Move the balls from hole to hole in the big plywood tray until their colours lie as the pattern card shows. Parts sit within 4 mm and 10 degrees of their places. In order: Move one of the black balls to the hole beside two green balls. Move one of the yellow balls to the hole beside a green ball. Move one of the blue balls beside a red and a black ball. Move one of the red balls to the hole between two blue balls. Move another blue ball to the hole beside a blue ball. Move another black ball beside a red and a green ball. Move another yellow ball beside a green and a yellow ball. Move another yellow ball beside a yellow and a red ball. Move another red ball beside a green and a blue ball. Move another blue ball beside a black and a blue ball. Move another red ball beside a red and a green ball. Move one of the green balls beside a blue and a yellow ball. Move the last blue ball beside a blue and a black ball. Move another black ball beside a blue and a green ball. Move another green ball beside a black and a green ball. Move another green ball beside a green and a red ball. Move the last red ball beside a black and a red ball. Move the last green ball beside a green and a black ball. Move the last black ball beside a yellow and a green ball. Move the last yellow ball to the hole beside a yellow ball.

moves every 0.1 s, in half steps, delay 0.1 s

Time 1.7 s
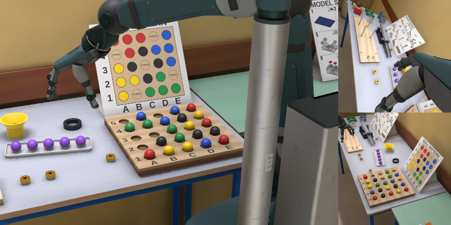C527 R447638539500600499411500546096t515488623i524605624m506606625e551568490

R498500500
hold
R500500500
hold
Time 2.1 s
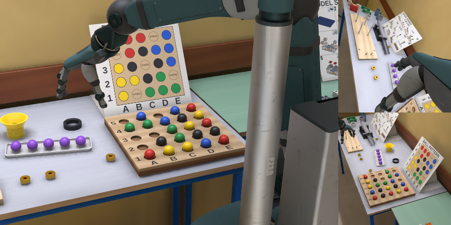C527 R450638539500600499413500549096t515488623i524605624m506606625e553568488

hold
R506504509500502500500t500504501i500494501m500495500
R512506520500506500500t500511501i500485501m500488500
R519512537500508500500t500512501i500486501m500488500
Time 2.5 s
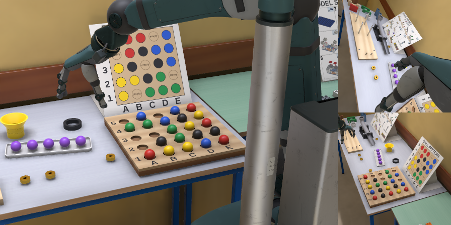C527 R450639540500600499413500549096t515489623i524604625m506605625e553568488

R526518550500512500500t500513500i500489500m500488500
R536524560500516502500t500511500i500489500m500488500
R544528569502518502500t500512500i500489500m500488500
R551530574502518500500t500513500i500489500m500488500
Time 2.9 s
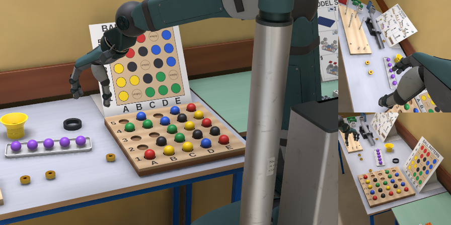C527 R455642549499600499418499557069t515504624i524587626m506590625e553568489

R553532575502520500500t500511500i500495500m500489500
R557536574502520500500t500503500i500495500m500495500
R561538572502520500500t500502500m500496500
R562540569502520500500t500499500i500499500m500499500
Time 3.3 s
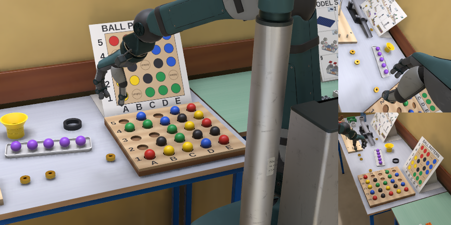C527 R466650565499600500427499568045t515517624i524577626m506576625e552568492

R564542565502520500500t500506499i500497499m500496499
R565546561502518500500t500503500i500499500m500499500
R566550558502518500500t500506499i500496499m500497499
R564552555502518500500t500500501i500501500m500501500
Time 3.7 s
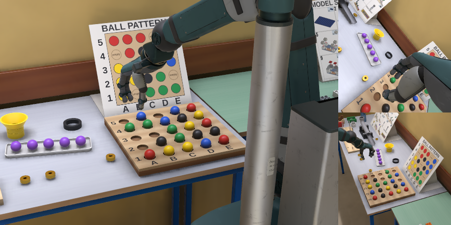C527 R479659578498600501437498578040t515519624i524574625m506574625e551569496

R560556547502516500500t500499500i500501500
R552554539502512500500
R544550528502510500500
R531538521502508500500
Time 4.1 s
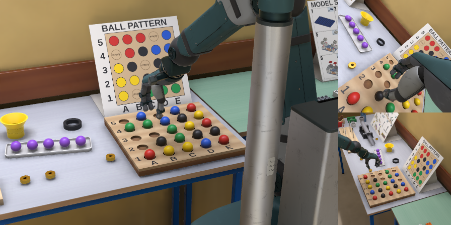C527 R491671588498600502447498585040t515519624i524574625m506574625e550570502

R521528514
R512516508
hold
hold
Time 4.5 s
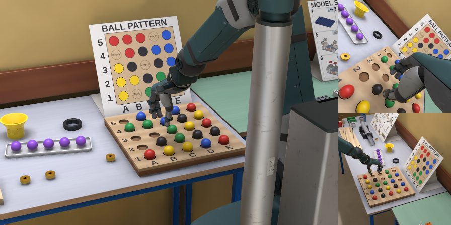C527 R495677591499600502450497586041t515519624i524574625m506574625e549571506

hold
R500508500498500500500
R500520500
R498532500
R498540498
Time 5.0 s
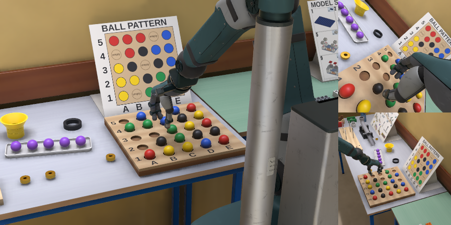C527 R495679591499600502450498587041t515519624i524574625m506574625e548572507

R500538498
R500528500
R500514500
hold
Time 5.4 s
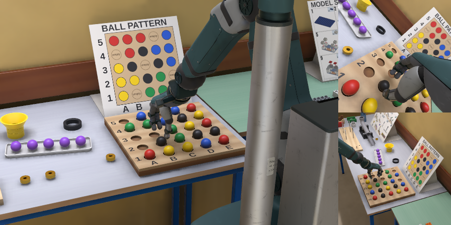C527 R495687591499600502450498587041t515519624i524574625m506574625e546574512

hold
hold
R500520500t500505500i500495500m500496500
R500538500
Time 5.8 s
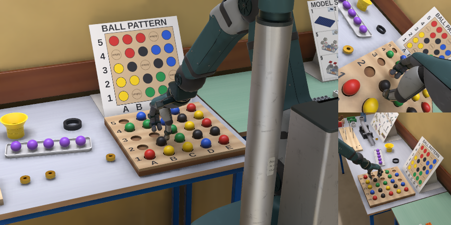C527 R495688590499600502450498586040t515519624i524574625m506574625e545574512

R500532500i500495500m500496500
R500516500t500504500i500495500m500496500
Ri500495500m500496500
R500502500t500503500i500495500m500496500
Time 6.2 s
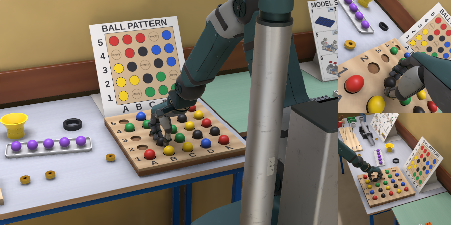C527 R495693590499600502450498586029t515525624i524568625m506569625e543576515

Rt500504500i500495500m500496500
Rt500499500i500501500m500496500
R500498500i500501500m500496500
R500496500t500504499i499497499m501500500
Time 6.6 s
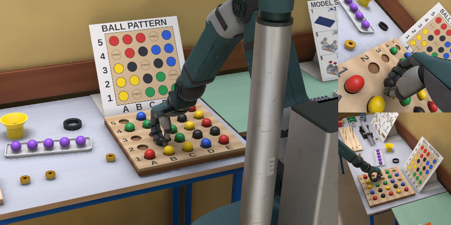C527 R495693590499600502450498586026t515525625i524566626m506565625e543576516

R500484500t500508498i499495499m500500499
R499474506t500507499i500496499m500501499
R491466526t501505499m500499499
R481470549500502500500
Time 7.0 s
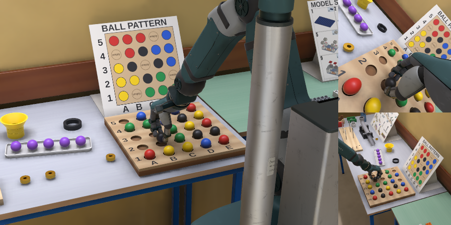C527 R495689591499600502450498587025t515526624i524565625m506566625e544575514

R477496558
R478522553
R486534533t501505499
R496528511t501506499i499496499m500498499
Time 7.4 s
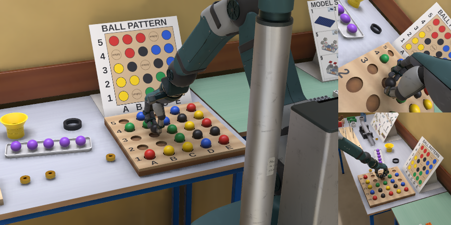C527 R490690603499600501451498587025t515526624i525565625m507566625e541579520

R500514502
R500506500
hold
hold
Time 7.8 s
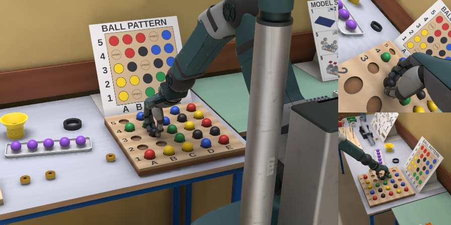C527 R490693603499600502451498587024t515526624i524565625m507566624e539581523

Rt501505499i499497499m500498500
R500502500t500502500i500499500m500499500
R500500500t500499500i500501500m500501500
R500496500t500497500i500503500m500503500
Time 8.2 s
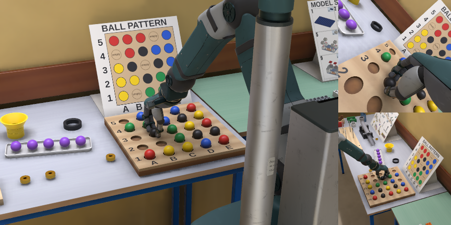C527 R490693603499600502451498587025t515526624i524565625m507566625e539581523

R502484500t500495500i500505500m500506500
R505472503500502500500t500493500i500509500m500507500
R522466520500506500500t500496500i500507500
R544468538500512500500
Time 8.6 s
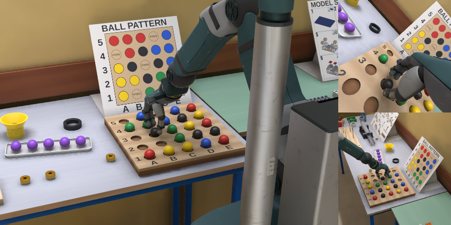C527 R491689604499600502452498588037t515520624i524572625m507572625e540580522

R564480555500516500500
R578492566500520500500m500501501
R584500573500520500500
R586500573500520500500
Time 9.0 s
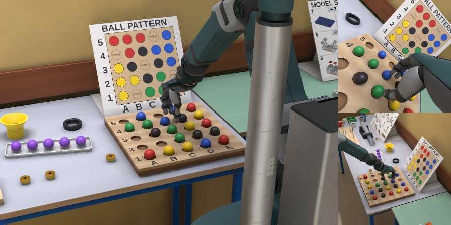C527 R505686616499600502463498593040t515519624i524574625m507574625e545580524

R581502568500518500500
R571502560502514500500
R554508545502510500500
R538512527500508500500
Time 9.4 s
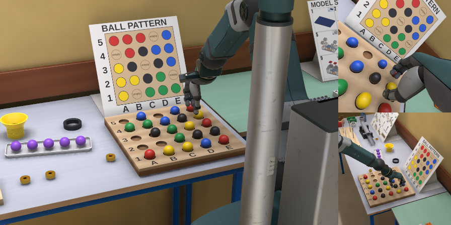C527 R520686630499600502475498597041t515519624i524575625m507575626e549583531

R521510514
hold
hold
hold
R500518500t500505500i500495500m500494500
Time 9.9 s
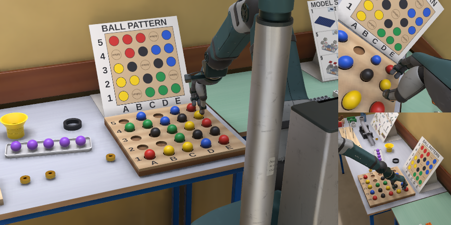C527 R523688632499600502478498597041t515519624i524575625m507575626e550585534

R500536500
R500532500t500505500i500495500m500494500
R500516500t500504500i500495500m500494500
Rt500504500i500495500m500494500
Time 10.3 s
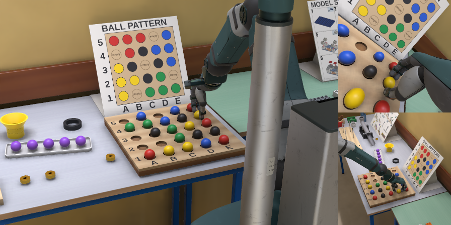C527 R523693632499600502478498597031t515524624i524570625m507569626e550587536

Rt500504500i500495500m500494500
Rt500499500i500494500m500499499
Rt500503499i499498499m500498498
Rt501508498i499498499m500497498
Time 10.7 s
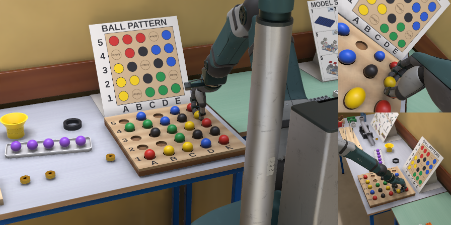C527 R523693632499600502478498597025t515525625i525565626m507564626e550587536

R500496500t501508498i499500499
R500484500t501506499
R498472498i500498500
R483462487500496500500
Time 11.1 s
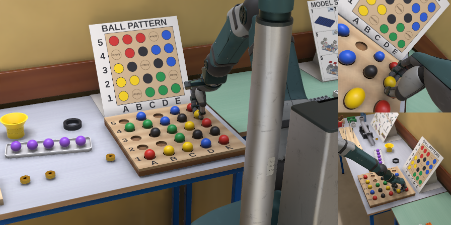C527 R523692632499600502478498597024t515526624i524566625m507564625e550587536

R464458472500492500500t500505499
R440466455500486500500
R421480442500482500500i499497499
R412492436500480500500
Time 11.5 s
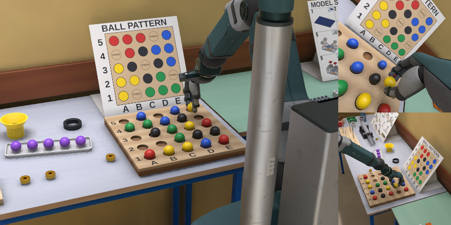C527 R516684627499600502472497596024t516526624i524566626m507564625e549582529

R410498434500480500500t500506499
R409500432500480500500t500507499m499496499
R407502433498478500500
R407506433498478500500
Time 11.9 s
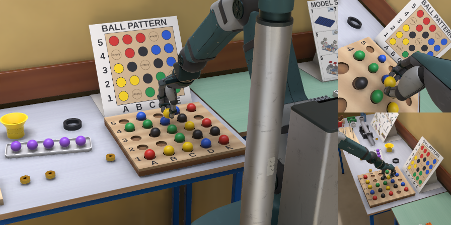C527 R498683613499600503457497590024t515526624i524566625m507564625e544579523

R414514435498480500500
R431528448500484500500
R450542465500488502500
R472542481
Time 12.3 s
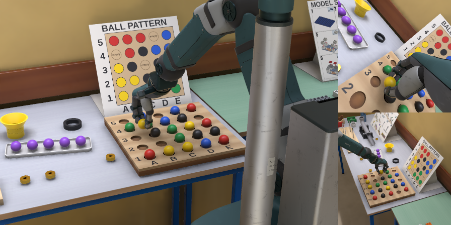C527 R481686600499600502445498583024t515526624i524566625m506564625e538579520

R490530492
R497514496
hold
Rt499506498
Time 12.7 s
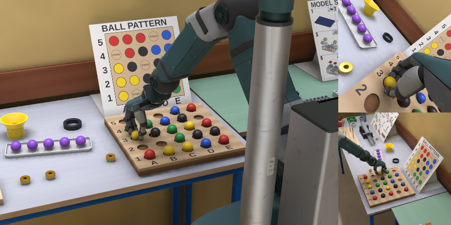C527 R477693598498600502443497582024t515526624i524566625m506564625e535582522

hold
R500500500t499505499m500498499
Rt500502500i500499500m500499500
R500502500t501499500i500501500m500501500
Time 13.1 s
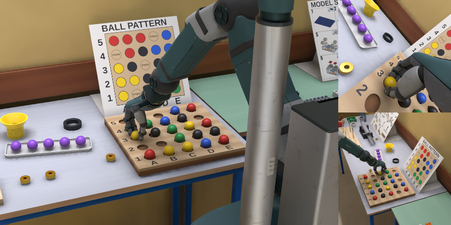C527 R477693598498600502443497582024t515526624i524565625m506564625e535582522

R500500500t501497500i500504500m500503500
R500496500t501495500i500506500m500505500
R500484500t500493500i500508500m500510500
R503472506t500496500m500508500
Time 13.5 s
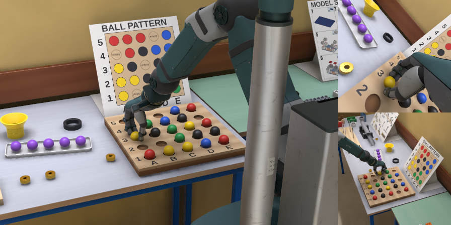C527 R477693598498600502443497582030t515523624i524569625m506567625e535582522

R518466521500506500500i500503500
R537468542500510500500
R553480561500516500500
R564492575500518500500
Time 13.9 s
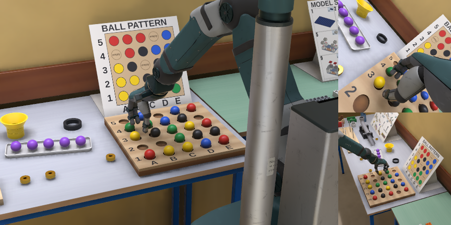C527 R481687602498600502446497584041t515519624i524574626m506574625e538580521

R566500575500518498500t500501500
R558502566500514500500
R544508548500510500500
R531512533500508500500
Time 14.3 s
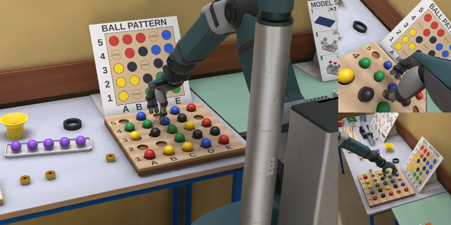C527 R493686617499600502457498590041t515519624i524574626m506575625e541583527

R518510517
R507502507
hold
hold
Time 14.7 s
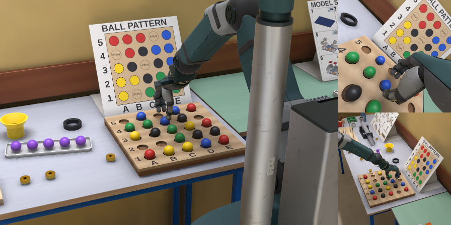C527 R497688622499600502460498592040t515519624i524574626m506575625e542584530

R502520500t500505500i500494500m500495500
R502536500
R500532500i500494500m500495500
R500516500t500504500i500494500m500495500
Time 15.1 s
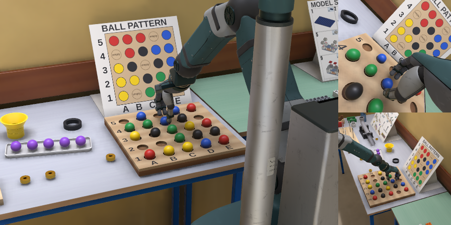C527 R498691622499600502460498592033t515523624i524570626m506571625e541586532

Ri500494500m500495500
Rt500504500i500494500m500495500
Rt500499500i500499500m500495500
Rm500495500
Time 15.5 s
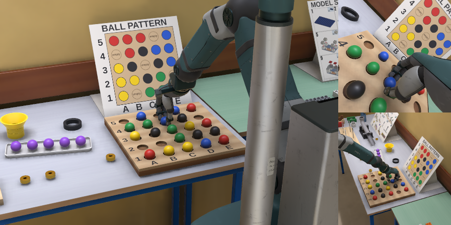C527 R498693622499600502460498592025t515525624i524565626m506566625e541586532

R500500500t500504499i499496499m500499499
R500496500t500509499i499495499
R500488500t500507499
R502476502
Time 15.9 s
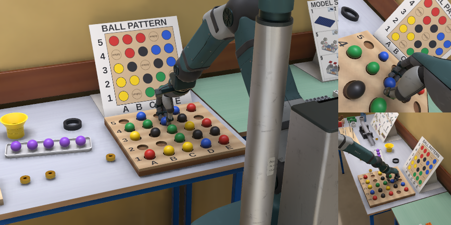C527 R498693622499600502460498592025t515525624i524564626m506564625e541586532

R516464507500502500500t501505499m500498500
R533458514500506500500
R558466523500512500500m500498499
R576478532500516500500t501506499
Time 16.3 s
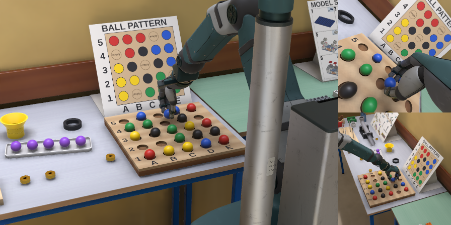C527 R501686623499600502462498593024t515525625i524564626m506565626e543584530

R587498536500516500500
R584514534500516500500
R566530526500512500500t501507499
R544540518500508500500i500495499
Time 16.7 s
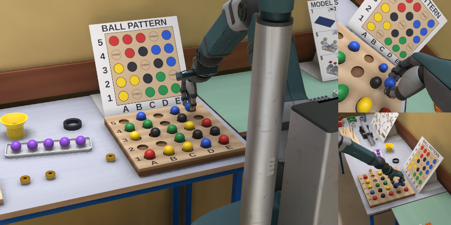C527 R518685630499600502474498596024t515525625i524564626m506564625e549584532

R522538510
R509526504
R504514499
hold
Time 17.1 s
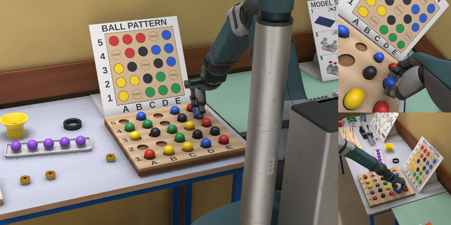C527 R523692632499600502477498597024t515526625i525564626m506564625e550587536

R500500500
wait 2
Rt502507498
Rt501504499i499497499m500499500
R500502500t499500500i500499500m500499500
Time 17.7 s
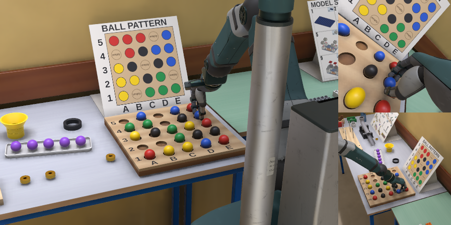C527 R523693632500600502477498597024t515526625i525564626m506564625e550587536

Rt500498500i500502500m500502500
R500498500t500496500i500504500m500505500
R500492500t500491500i500513499m500510500
R500482500t500494500i499510499m500508500
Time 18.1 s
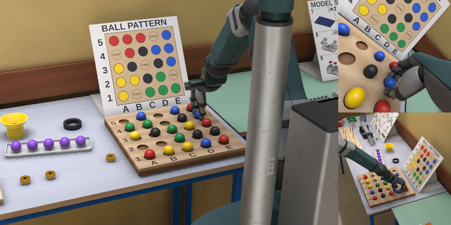C527 R523693632500600502477498597028t515523625i525566626m506566625e550587536

R498472509t500497500i499506499
R490466522t501501500
R483472540i500499500
R479486551500498500500
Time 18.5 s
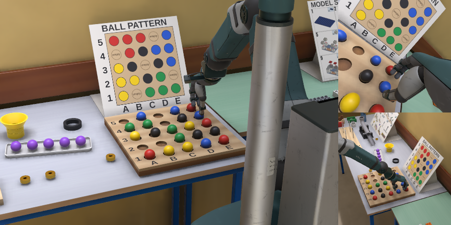C527 R523688634499600502477498597042t515518625i524575625m506574625e550586535

R479500549
R485510538
R492510522
hold
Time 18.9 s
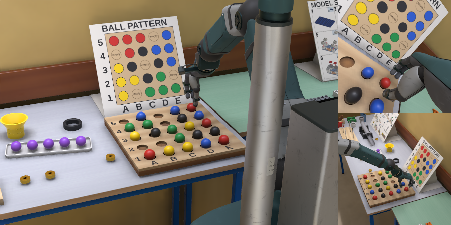C527 R519687644499600502476498597041t515519625i524574625m506574625e548592541

hold
hold
R500500500
R500504500t500506500i500495500m500496500
